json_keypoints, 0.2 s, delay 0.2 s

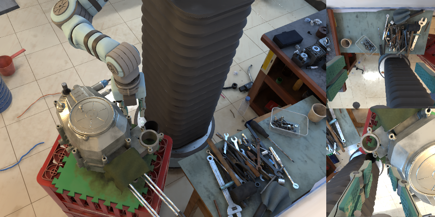R 298 -409 1040, -6 10 -99, -39 -92 -7, 34. L 552 212 1130, 0 0 -100, 0 -100 0, 120. Camera 731 -604 1740, -46 32 -83, 51 86 5
{"right": {"points": [305.2, -420.9, 1159.0, 308.9, -384.7, 1041.5, 287.7, -434.0, 1038.0]}, "left": {"points": [552.3, 212.3, 1250.1, 552.3, 142.2, 1130.1, 552.3, 282.2, 1130.1]}}

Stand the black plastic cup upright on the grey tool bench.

{"right": {"points": [294.2, -505.9, 1200.1, 284.6, -468.7, 1083.3, 264.1, -518.4, 1081.6]}, "left": {"points": [552.0, 212.0, 1250.4, 552.0, 142.0, 1130.4, 552.0, 282.0, 1130.4]}}
